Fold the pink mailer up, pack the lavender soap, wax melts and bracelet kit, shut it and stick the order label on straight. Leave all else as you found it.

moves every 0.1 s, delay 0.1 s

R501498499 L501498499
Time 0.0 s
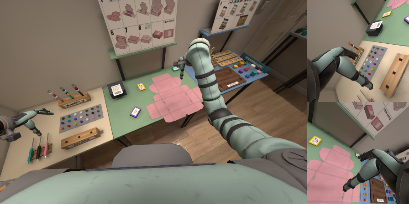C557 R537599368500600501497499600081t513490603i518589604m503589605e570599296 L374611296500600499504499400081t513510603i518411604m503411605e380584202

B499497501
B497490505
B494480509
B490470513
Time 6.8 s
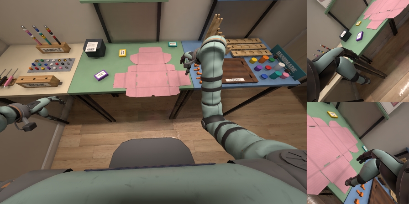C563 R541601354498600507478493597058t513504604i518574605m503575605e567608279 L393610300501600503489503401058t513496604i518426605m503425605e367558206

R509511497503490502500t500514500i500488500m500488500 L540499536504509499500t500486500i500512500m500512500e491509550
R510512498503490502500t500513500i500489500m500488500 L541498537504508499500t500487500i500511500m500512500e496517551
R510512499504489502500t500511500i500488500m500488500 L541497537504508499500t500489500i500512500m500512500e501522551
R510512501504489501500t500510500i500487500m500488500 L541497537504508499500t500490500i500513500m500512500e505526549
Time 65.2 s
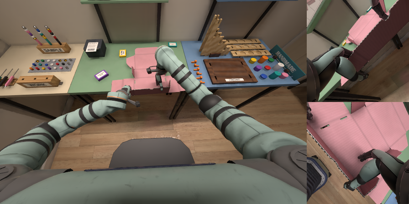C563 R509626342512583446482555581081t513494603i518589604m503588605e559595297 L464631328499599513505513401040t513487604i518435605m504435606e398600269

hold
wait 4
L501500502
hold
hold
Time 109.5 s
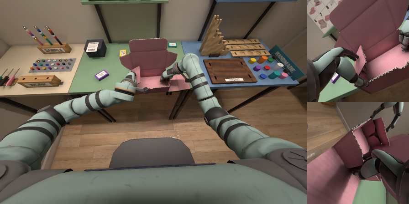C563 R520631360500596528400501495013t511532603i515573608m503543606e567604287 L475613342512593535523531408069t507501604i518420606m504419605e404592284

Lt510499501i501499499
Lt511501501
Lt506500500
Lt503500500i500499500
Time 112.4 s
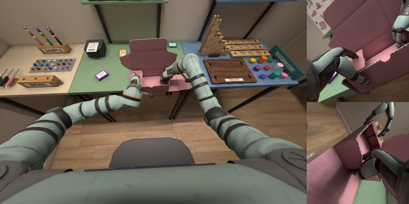C563 R520632360500596528400501495014t511533603i515574608m503544606e567604287 L479620343511591541523538410073t511499605i518418605m502408603e408595284

hold
hold
L501510503493501499500i500508501
L499506501492502498500t502501501i500505502m501509502
L497503499491504499500t501505500i500500501m501508502
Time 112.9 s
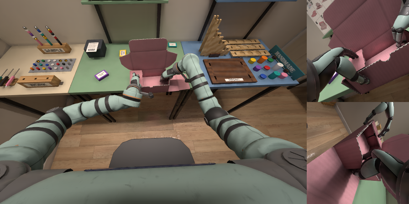C563 R520631360500596528400501495014t512533603i516574608m503544606e567604287 L479619342512591539523536409074t512499605i518418605m503408603e408595283

L495500497491507500500t501507499i500497501m501507502
R502510502 L492498495490514502500i499497500m500508502
R502509502 L489497495489521505500m500510502
R501507502 L488498496489524505500m499511502
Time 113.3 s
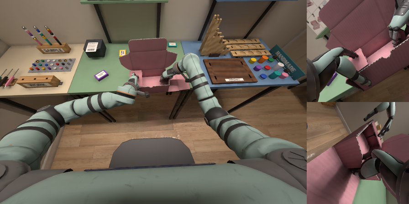C563 R520631359500596528400501495014t512532603i516575608m503544606e567604286 L476618339513596526502526403081t513506604i518414605m504408604e399586284

R501506502 L489498497489525505500t500501500m499512502e471459505
L490498499490525506500m499514502
L491499501491525506500i500502501m499515502
L490500502492526506500m500516502
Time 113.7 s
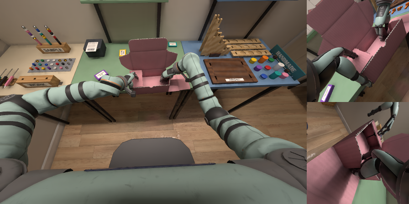C563 R520631359500596527400502495014t512532603i516575608m503544606e567604286 L472616338512599511469514406081t513507604i517414605m503409604e389570286

L490501502492526506500i500501500m500516502
L490502503495525506500m501516502
L491503503499525505500m501516502
L492504504501526505500m502516502
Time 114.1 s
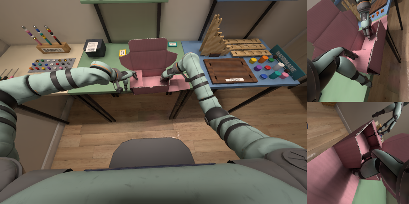C563 R520631359500596527400502495014t512532603i516575608m503544606e567604286 L467615340505600504431506428079t513507604i517417606m502414605e385559287

L492504505503526505500i501498499
L493505506506524504500i501497498
L494505508509523503500i501497498
L493506509511523502500i501496498m501509501
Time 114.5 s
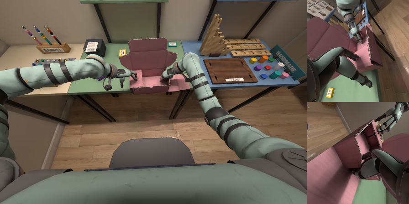C563 R520631359500596528400502495014t512532603i516575608m503544606e567604286 L465615343504599514409509459075t513507604i518417606m504420606e385556287

L493506510513523502500i500496497m500507500
L493508513515520499500i500495497m500505501
L494509515515516496500i500496497m499503501
L495508511510509498500i500498499m499500501
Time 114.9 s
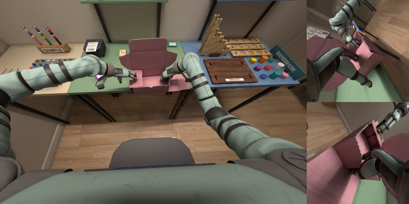C563 R520631359500596528400502495014t512532603i516575608m503544606e567604286 L463616348513594531402517488076t513507604i518414604m505422606e384563284

Li500501501m499499500
L500505503500500501500i499503502m499499500
Lm499499501
Lm499498501
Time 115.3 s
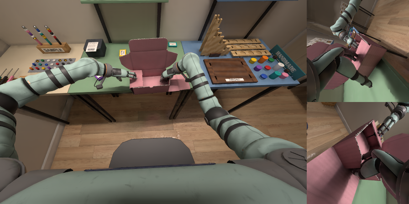C563 R520631359500596528400502495014t512533603i516574608m503544606e567604286 L462617350517591537402520495078t513507604i518413604m503420605e384565283

L500503501500500501500t500497500i500507501m500504500
R502505502 L499503501505502497500t500492500i500512501m500509500
R501504502 L498503502509504493500t500488500i500515501m501511500
R500502502 L502501503507504494500t500489500i500515501m501512500
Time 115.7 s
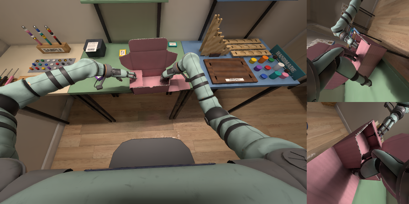C563 R520631359500596527400502495014t512533603i517575608m503544606e567604286 L462617350522589541403525498069t513501605i517416604m503424606e383570280

R500501502 L509500504503502496500t500489500i501515501m500512500
R501501502 L512500506t500489500i501514501m500505500
Rt501511496m501491495 L512501506t500489500i500513501m500506500
L511502506500500501500t500497500i500511500
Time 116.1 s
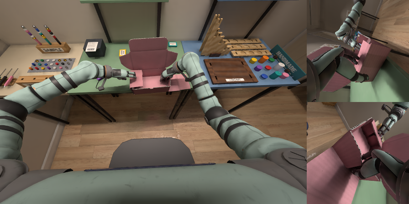C563 R520631359501596527400503495013t512533603i517574608m503544607e567603286 L466616352529585544405531502043t513488605i518428606m503435606e386573281

L509501506t500497500
L507501505500499502500t500497499i500500499m500503499
L506502505500499503500t501484497i500507499m500505499
L504502505500499503500t502474492i500514497m500508497
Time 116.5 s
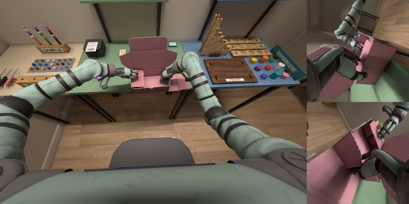C563 R520631359502596527400503495013t512533603i517574608m501544606e567603286 L469617354528586544405530502034t513483604i518433605m504440605e389573283

L502503505500499503500t502475492i500517497m500508497
L503505504499498505500t501486496i500512498m500506499e505490510
L503506503499497507500t500496499i500506499m500502500
L502506503499497506500t500501501i500502500m500501502
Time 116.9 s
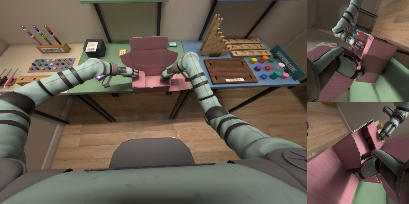C563 R520631359502596527400503495012t511534603i517574608m501544606e567603286 L470617356522587544403525499021t513474603i518436605m503445603e390569287

Rt503509497i499499500m503490496 Lt500502501i500500501m500500502
Lt500502501m500499502
Lt500502500i500499500
hold
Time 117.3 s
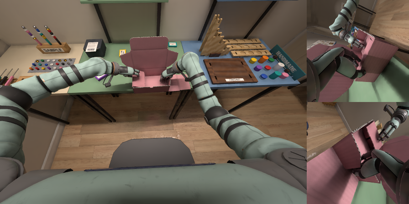C563 R520631360502596527400503495012t512533603i516573608m504544607e567603286 L470617356519588544403523497025t513478604i517436606m503445603e390568288

R501502500 Lt500498499i500501499m500500501
L499509502500499501500t500496499i500503499m500501501
L499512503500498500500i500503500
L498515503499497500500
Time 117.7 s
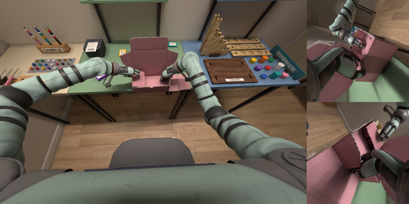C563 R520631360502596528400503495012t513533603i516573608m505544607e567603287 L470618357520587545403524497024t513477604i517436605m503444602e390569288

L497517504499497501500
L498515504499497500500
L499508501499497500500t501497500
L498507500500497500500t501496500i500501500m501504500
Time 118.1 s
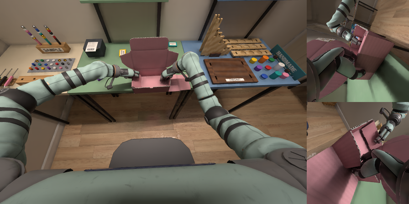C563 R520631359502596527400503495012t514534603i516573608m505543607e567603286 L470623357518588545403524492023t513476603i517438605m503442605e391571286

Ri501500500 L497508500500497499500t501494499i500503499m501506499
L498509501500497499500t500494499i500504499m501507499
L498508501500497499500t500494498i500505499m500509498
L499505500t500494499i500504500m500509498
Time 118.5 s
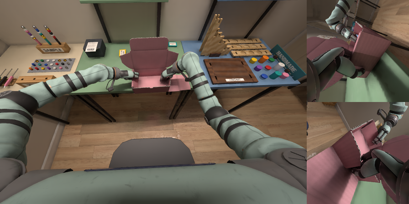C563 R520631359502596527400503495012t514534603i516573608m505544607e567603286 L469626358518587546404526489017t513472603i517441604m504443605e391573286

Lt501494498i500504499m500510497
Lt501493498i500504499
Lt502492497i500504499m500510497
Lt502491497i500505499m500511497
Lt502490497
Lt502489497i500506499
Lt502488496m501512496
Lt503487495i500507498
hold
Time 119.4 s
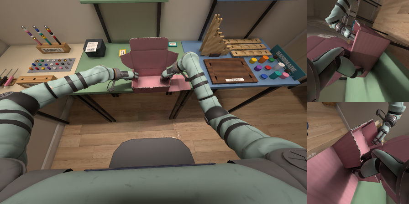C563 R520631359501596527400503495012t513534603i517573608m505544607e567603286 L469626358518587546404526488014t512470603i518444604m503444605e391573286

Lt503485494i500508497m501513495
L499502500
Ri502500500m499489494 L499501500t503484493i499509497m500514495
L499501501
Lt503482492i499510497
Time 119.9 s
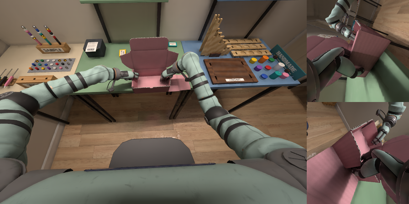C563 R520631359501596527400503495012t513534603i517573608m501543607e567603286 L469626358518587546404526488013t513470602i517444604m503444605e391573286

L499502501
L500504501t504480492i500511497m501515495
L500506501
L500509501t504478490i500512496m501516494
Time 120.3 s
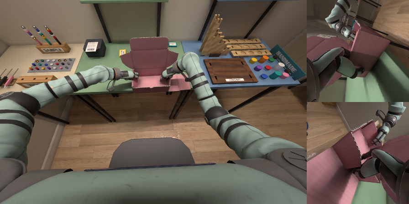C563 R520631359501596527400503495012t512534603i517573608m501543607e567603286 L469627359518587546404526488013t512470603i517445604m503444605e392574286

L500512500499499501500
L500514500t504475488i499514495m500514495
L500516501
L500518501t505474487i500515495
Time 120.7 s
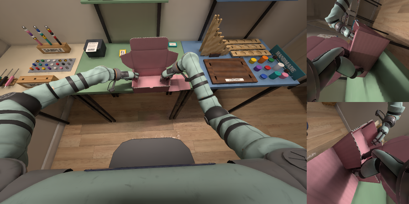C563 R520631360501596527400503495012t512533603i517573608m501543607e567603287 L469627359518586547404526488012t511469602i517445604m503444605e392575287

L500518501
L500519502t507474486i501517494m502516494
hold
Rt502510496i500499500 L501517502t508474486i500519493m502518494
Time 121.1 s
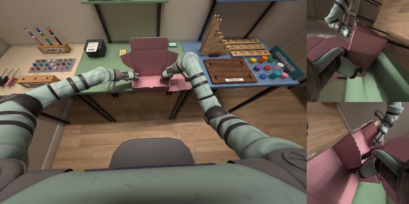C563 R520631360501596527400503495012t512533603i518573608m501543607e567604287 L468628360518586548405527487012t509467601i517443604m502442605e392576287

L501514502
L501510502
L501507502
L501505502
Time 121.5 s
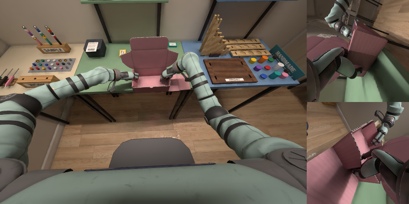C563 R520631360501596527400503495012t512534603i518573608m501543607e567603287 L468628359518587547404527487011t510467601i518444604m503442605e392575286

L501505501
hold
Rt502510496i499499500m503488494 Lt506476487i499514495m501515495
hold
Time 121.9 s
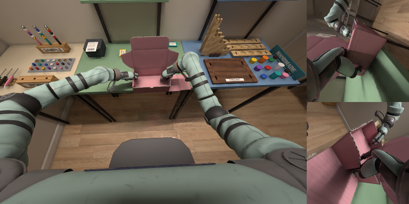C563 R520631360501596527400503495011t513534603i517573608m504543607e567603286 L468628359517587546404526487003t511463600i518449603m504447605e392575286

L502503500
Rm499489494
L502503500t506476486i499515493m499516493
R501501500 L502501501500501500500
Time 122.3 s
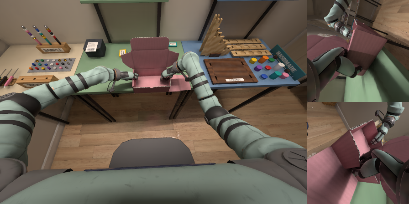C563 R520631360502596527400503495012t514533603i517572608m507543607e567603286 L468628359517587546404526487003t510464600i517449603m504447605e392574286

R501500500 L503499502500502500500
hold
R501499500 L502498500
L501498499
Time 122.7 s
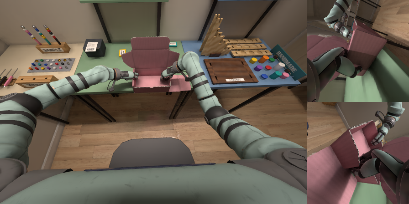C563 R520630359502596527400503495011t515534603i517572608m507542607e567603285 L469628359518587546404526489003t510464600i517449603m503447606e392575285

L501499499
L500502499
L500505499
L501508499
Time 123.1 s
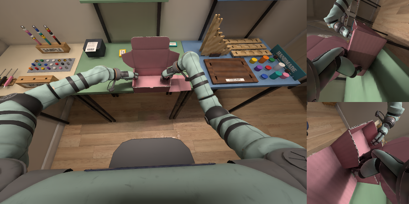C563 R520630359502596527400503495011t515533603i517572608m507542607e567603286 L469628359519587546404526489003t510464600i517449603m503447606e392576285

R501501499 L501510500499500501500
R501502500 L501512500
L501514500
R500503500 L501515501
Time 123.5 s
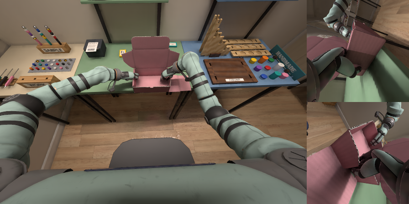C563 R520631360502596527400503495011t514533603i517572608m507542606e567603287 L469629360519587547404526489002t508463600i517449603m503447606e393577286

L501515501
hold
hold
hold
R501501501 L501510501
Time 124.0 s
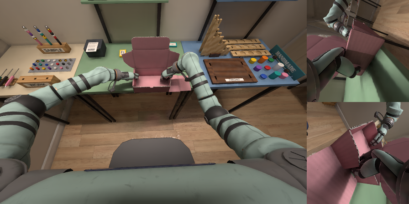C563 R520631360502596527400503495011t514533603i517572608m507542606e567603287 L469629360519587547404527489002t507462599i517448603m502446606e393577286

Rt501511496i501500500 L501506500
R501500500 L501503500e500496502
R501499498 L501501499
R502499495 L501500495
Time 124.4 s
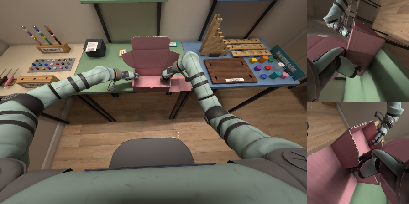C563 R520630359502596527400503495011t515534603i518572608m507542606e567603286 L469629359518587546404526489002t508462599i517448603m503446606e393575286

R502499493 L502500492
R501499492 L502500490
R501499492 L501500490
R501499494t499511496i499500500m497489494 L500500492
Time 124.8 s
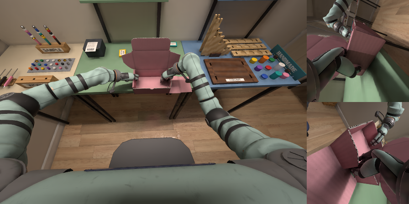C563 R520630356502596527400503495011t515534603i518572608m507542606e568605283 L469628355518587546404526489003t509462600i517448603m503446606e391574285

L500500495
hold
hold
hold
Rt500507497m498490495 Lt506482491i500512495m501513494
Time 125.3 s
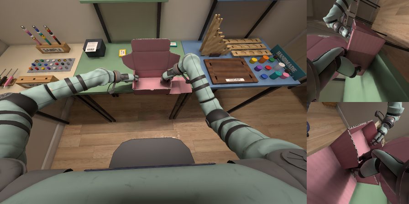C563 R520630355502596527400503495011t515534603i518573608m505543607e569605283 L469628355518587546404526489003t508463600i517448603m503446606e390573284

Rt500503499m499497499 Lt502494498i500504499m500504499
Rt500499500i500501500m501500500 Lt500501500i500499500m500499500
Rt500499500i500502500m501501500 L500500498t500501500i500499500m500499500
Rt500498500i500503500m501502499 Lt500502500i500499500m500499500
Rt500498500i500503500m501502499 Lt501502500i500498500m500498499
Rt499492500i500505499m501508499 Lt501509501i500494500m500494499
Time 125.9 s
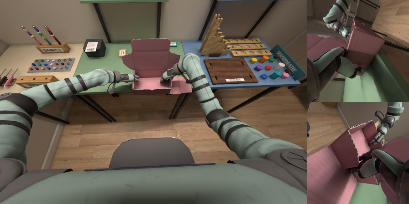C563 R520631355502596527400503495017t515531603i518578607m507545606e569605283 L469629354518587545404525489009t508465600i517445604m503443606e390573284

Rt498479501i500507499m500514500 Lt503519503i500484501m501489498
Rt498481501i500508498m499520500 Lt503520504i500483502m501490500
Ri500509498 Lt503516503i500488501m501494500
Ri499507498m499511499 Li501497500m500498500
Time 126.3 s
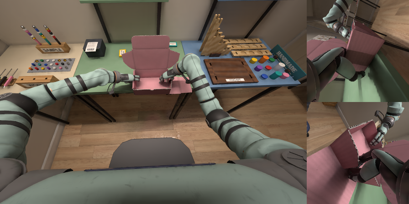C563 R520631355502596527400503495048t513513604i518584606m506562606e569605283 L469629354518587545404525489041t511484604i517428605m503433606e390573284

Rm498505499 Lt501505501i501502500
Li500504500
Ri500499500m498501500 Lt501501500
Ri500498501
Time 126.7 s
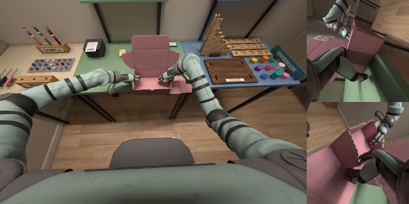C563 R520631355502596527400503495053t513511604i517587605m504567605e569605283 L469629354518587545404525489044t512489604i517432605m503432605e390573284

Ri500497500 Li500501500
Ri500496500
Ri500496500
Ri500496500
Ri500496500
Ri500496500
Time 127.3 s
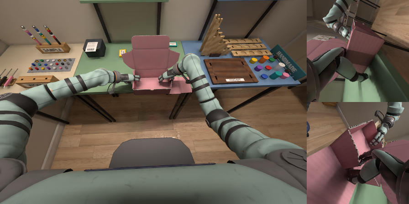C563 R520631355502596527400503495049t513511604i517577605m503567605e569605283 L469629354518587545404525489044t513489604i517432605m503432605e390573284

Ri500496500
Ri500496500
Ri500495500
Ri500495500
Ri500495500
Ri500495500
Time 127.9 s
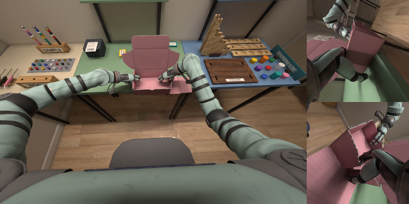C563 R520631355502596527400503495046t513511604i517572605m503567605e569605283 L469629354518587545404525489044t513489604i517432605m503432605e390573284

R501498499 L500497499
R501497499 L500494499
R500491499e497499502 L501482500
R499484499 L502469500
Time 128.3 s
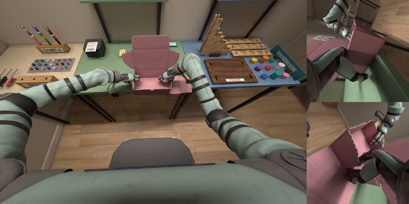C563 R520629355502596527400503495044t513511604i517568605m503567605e568605283 L469625355518587545404525489044t513489604i517432605m503432605e389571284

R499476499 L502464500
R500470498 L503465499499500500500
R501465497 L512472498495499502500
R503462496499502501500 L521480497490497504500e514476520
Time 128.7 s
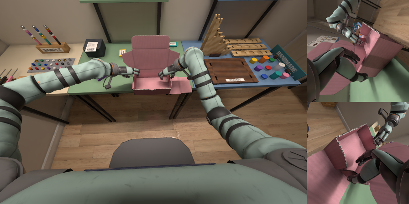C563 R520617355502596527400504495044t513511604i517568605m503567605e571601287 L471612355516589543404524487044t513489604i517432605m503432605e389561288

R511469495497510503500 L526489496487496506500
R518478495495518505500e511500497 L528495495486496507500
R520487494494522506500 L530497495485496507500
R520493493493523506500 L530499497485495507500
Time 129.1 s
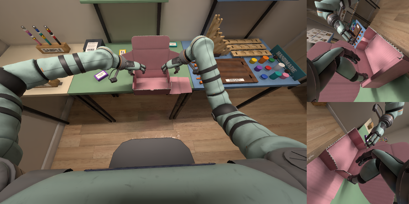C563 R525607353502598522401498514044t513511604i517568605m503567605e576601286 L481610353507596526403513479044t513489604i517432605m503432605e399554298

R519496493493523506500 L525509497487496506500
R520496494494524506500e509507487 L520521497490497505500
R519496493494524506500e507508486 L512534498494498502500
R519497491495524506500e507508485 L504542498
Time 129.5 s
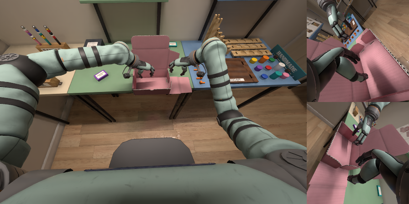C563 R534606350498599512413493549044t513511604i517568605m503567605e580604280 L491617352497600509404500472044t513489604i517432605m503432605e411557303

R518499490497524505500e506511482 L500536498
R517502488499525504500e503513479 L499525499
R515505485501525503500e499516473 L499518499
R514507483503525502500e494517470 L498513499
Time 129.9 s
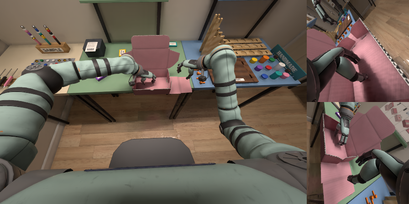C563 R542606346494599510439489578044t513511604i517568605m503567605e582609269 L491631351498600508404500472044t513489604i518432605m503432605e414565302

R513509484504524502500e490518468 L497511498
R512511486504524501500 L497511499
R512511486504525501500 Lt501500501
R511509485505525501500 Li501501501
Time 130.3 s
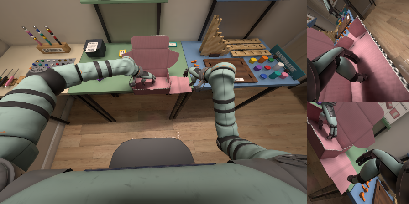C563 R548611339497598519477481596044t513511604i517568605m503567605e577617256 L491632353498600508404500472044t512489604i517432605m503432605e414565304

R512512485507524501500 Lt501500501i501501501
R513517485510521501500
R510524487516515501500 Li501500501
R506531490522508499500 Lt501501501
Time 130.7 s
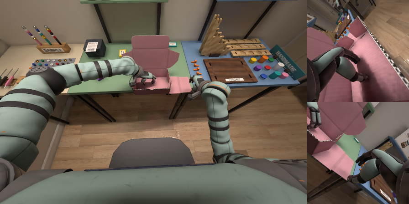C563 R554619333502594535509465593044t513511604i517568605m503567605e575620235 L491631353498600508404500472044t512489604i517432605m503432605e414565304

R504534492525502498500
R502534495525499497500
R500529506521497497500e487498476 Li502500500
R497524518516496498500e486503500
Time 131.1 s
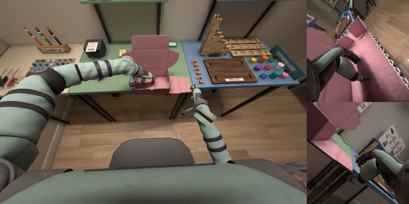C563 R556631332506578562509437577044t513511604i517568605m503567605e573618217 L491631353498600508404500472043t512489605i517432606m503432605e414565304

R498515527510496499500e491505517 Lt502502500
R500506530505497499500e499505525 Li501501500
R500500520e502503518 L498512499500501500500
Re501501506
